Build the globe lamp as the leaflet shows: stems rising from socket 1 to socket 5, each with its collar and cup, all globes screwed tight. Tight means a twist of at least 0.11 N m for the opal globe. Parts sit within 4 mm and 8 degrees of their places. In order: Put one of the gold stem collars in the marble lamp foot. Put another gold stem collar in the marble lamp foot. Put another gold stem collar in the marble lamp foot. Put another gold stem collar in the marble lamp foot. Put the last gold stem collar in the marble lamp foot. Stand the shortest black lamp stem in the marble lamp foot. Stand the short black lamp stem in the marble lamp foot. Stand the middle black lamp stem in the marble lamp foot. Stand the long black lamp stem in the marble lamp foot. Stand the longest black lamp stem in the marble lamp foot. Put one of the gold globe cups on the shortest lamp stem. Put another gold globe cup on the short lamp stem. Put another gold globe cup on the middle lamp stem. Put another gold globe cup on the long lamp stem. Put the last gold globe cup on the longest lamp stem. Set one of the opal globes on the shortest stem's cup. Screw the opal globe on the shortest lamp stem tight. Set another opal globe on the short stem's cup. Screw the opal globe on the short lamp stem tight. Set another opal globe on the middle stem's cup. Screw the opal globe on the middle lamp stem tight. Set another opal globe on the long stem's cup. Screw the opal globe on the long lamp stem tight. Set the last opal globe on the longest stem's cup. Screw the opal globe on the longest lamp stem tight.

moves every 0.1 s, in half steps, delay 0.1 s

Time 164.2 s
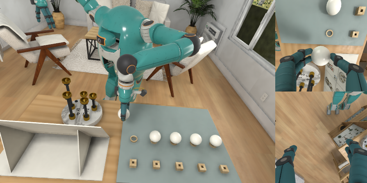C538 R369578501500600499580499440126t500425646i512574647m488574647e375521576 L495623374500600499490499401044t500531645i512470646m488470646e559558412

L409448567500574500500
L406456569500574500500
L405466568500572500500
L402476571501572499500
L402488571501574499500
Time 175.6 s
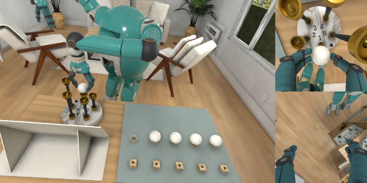C538 R369578501500600499580499440126t500425646i512574647m488574647e375521576 L443625412500600500402500520045t500531645i512469646m488469647e516565405

L500500500500598500500
L500500500500598500500
L501502499499598499500
L501502499499598499500
L499500499500598500500
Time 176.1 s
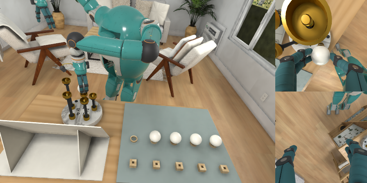C538 R369578501500600499580499440126t500425646i512574647m488574647e375521576 L443625412500600500457500590043t500530645i512470646m488470647e517567405

L499500499500590500500e499496499
L499502499500556500500
L499500499500520500500
hold
hold
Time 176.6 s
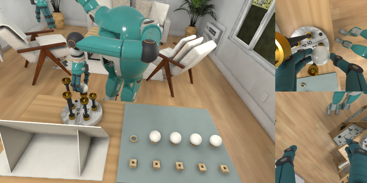C538 R369578501500600499580499440126t500425646i512574647m488574647e375522576 L443625412500600500528500596043t500530645i512470646m488470647e517567405

L501502499499498499500t500484496i500513497m500513497
L501502499499492499500t500495499i500504499m500505499
L500500500499478501500t500501500i500499500m500499500
L500502500499464501500t500502500i500498500m500498500
L500502500500438500500t500503500i500497500m500496500
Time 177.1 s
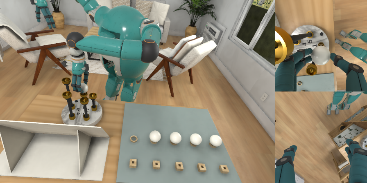C538 R369578501500600499580499440126t500425646i512574647m488574647e375522576 L443625412500600499520501598045t500532645i512469646m488469647e517566405

L500502500500414500500t500503500i500496500m500496500
L499500499500404500500
L500500500500402500500t500502500i500498500
L500500500499402501500
L500500500499402501500
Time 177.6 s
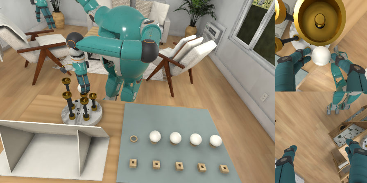C538 R369578501500600499580499440126t500425646i512574647m488574647e375522576 L443625412501600499438501579053t500535645i512465646m488465647e516566405

L500500500500402500500t500501500
L500500500500404500500e501492501
L500500500500404500500
L500500500500408500500
L500502500500442500500
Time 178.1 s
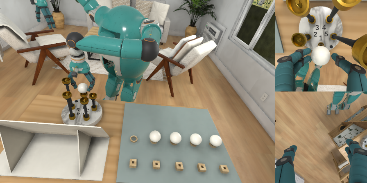C538 R369578501500600499580499440126t500425646i512574647m488574647e375521576 L443625412501600499400501498054t500536645i512465646m488465647e516565405

hold
hold
hold
L500500500500504500500t500495500i500505500m500505500
L500500500500508500500
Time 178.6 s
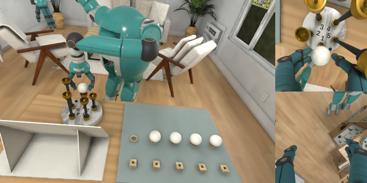C538 R369578501500600499580499440126t500425646i512574647m488574647e375521576 L443625412501600499402501482054t500536645i512465646m488465647e516565405

L500500500500520500500m500505500
L500500500500536500500t500495500i500505500m500505500
L500500500500562500500t500493499i500505499m500505499
L500500500500586500500t500485496i500510498m500511497
L500502500500596500500t500479493i500515496m500516496
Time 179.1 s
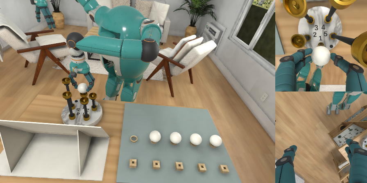C538 R369578501500600499580499440126t500425646i512574647m488574647e375521576 L443625412500600499402501520046t500532646i512470646m488469647e516566405

L500500500500598500500
L500500500501598499500t500479494i500516496m500517496
L500500500500598497500e500496500
L501500499500598500500
L501500499500598500500
